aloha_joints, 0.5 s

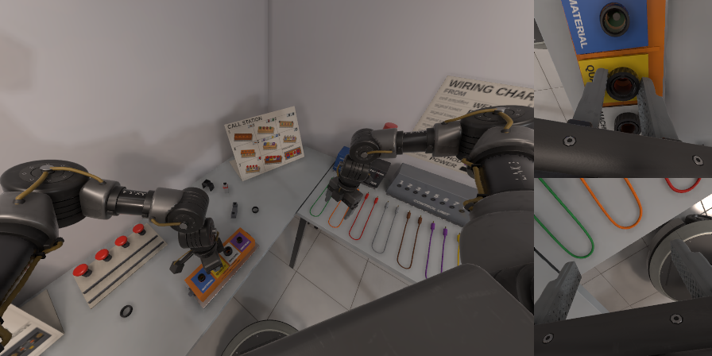R joints 96 56 -119 108 -66 -4 35, 452 -410 872, 0 0 -100, -97 -25 0, 89. L joints 85 8 -115 111 -68 -14 115, 397 78 827, 1 0 -100, 97 24 0, 31. Torso joints 761. Base. Camera 128 -24 1459, 67 -21 -71, -29 -96 0
[1.490, 0.147, -2.002, 1.946, -1.181, -0.239, 2.008, 0.28, 1.673, 0.982, -2.083, 1.887, -1.150, -0.072, 0.616, 0.81, 0.761, 0.000, 0.000, 0.000]

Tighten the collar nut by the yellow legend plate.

[1.553, 0.121, -2.092, 1.957, -1.080, -0.207, 0.900, 0.00, 1.676, 0.983, -2.082, 1.890, -1.153, -0.071, 0.619, 0.81, 0.760, 0.000, 0.000, 0.000]
